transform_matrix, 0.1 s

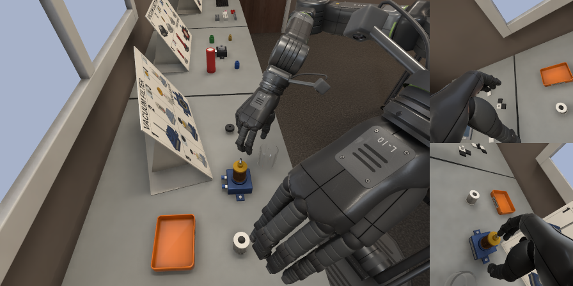R 461 -284 1007, 0 0 -100, 94 34 0, 54, tips 15 13 125, 23 82 126, 6 82 125, -10 40 66, -21 39 59. L 583 -15 1201, 0 0 -100, -100 0 0, 96, tips 15 12 123, 21 -106 124, 4 -106 125, -13 -107 122, -28 -104 102. Camera 716 47 1457, -26 -62 -74, -91 42 -3
right matrix: -0.341 0.940 0.000 0.461 0.940 0.341 0.004 -0.284 0.004 0.001 -1.000 1.007; gripper: 0.054; thumb: 0.015 0.013 0.125; index: 0.023 0.082 0.126; middle: 0.006 0.082 0.125; ring: -0.010 0.040 0.066; little: -0.021 0.039 0.059
left matrix: 0.000 -1.000 0.002 0.583 -1.000 0.000 0.002 -0.015 -0.002 -0.002 -1.000 1.201; gripper: 0.096; thumb: 0.015 0.012 0.123; index: 0.021 -0.106 0.124; middle: 0.004 -0.106 0.125; ring: -0.013 -0.107 0.122; little: -0.028 -0.104 0.102

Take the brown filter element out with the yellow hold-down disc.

right matrix: -0.340 0.940 0.002 0.495 0.940 0.340 0.004 -0.276 0.003 0.003 -1.000 1.003; gripper: 0.057; thumb: 0.015 0.011 0.125; index: 0.023 0.083 0.126; middle: 0.006 0.083 0.125; little: -0.021 0.039 0.060
left matrix: 0.000 -1.000 0.001 0.583 -1.000 0.000 0.002 -0.015 -0.002 -0.001 -1.000 1.200
